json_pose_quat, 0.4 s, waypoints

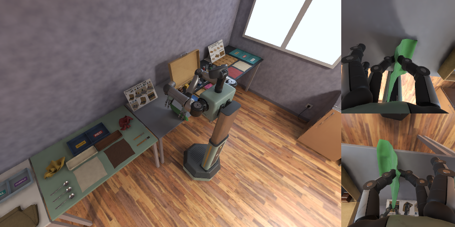R 362 79 175, 17 4 -99, -24 97 0, 0, tips 0 -11 143, 23 77 145, 0 4 144, -23 77 145. L 599 86 174, 0 0 -100, 14 -99 0, 0, tips 0 7 144, 23 -77 145, 0 -6 149, -23 -78 145. Base. Camera -487 985 1618, 50 -41 -76, -64 -77 -1
{"right": {"position": [0.362, 0.079, 0.175], "rotation": [0.085, -0.119, 0.989, 0.009], "gripper": 0.000, "thumb": [0.000, -0.011, 0.143], "index": [0.023, 0.077, 0.145], "middle": [0.000, 0.004, 0.144], "ring": [-0.023, 0.077, 0.145]}, "left": {"position": [0.599, 0.086, 0.174], "rotation": [0.001, 0.998, 0.069, 0.000], "gripper": 0.000, "thumb": [0.000, 0.007, 0.144], "index": [0.023, -0.077, 0.145], "middle": [0.000, -0.006, 0.149], "ring": [-0.023, -0.078, 0.145]}, "base": [0.000, 0.000, 0.000]}

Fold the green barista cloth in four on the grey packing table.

{"right": {"position": [0.360, 0.105, 0.156], "rotation": [0.086, -0.119, 0.989, 0.011], "thumb": [0.000, 0.005, 0.134], "index": [0.023, 0.077, 0.146], "middle": [0.000, -0.020, 0.129], "ring": [-0.023, 0.078, 0.145]}, "left": {"position": [0.598, 0.114, 0.154], "rotation": [0.000, 0.998, 0.069, 0.001], "thumb": [0.000, -0.014, 0.133], "index": [0.023, -0.078, 0.145], "middle": [0.000, 0.030, 0.125]}}
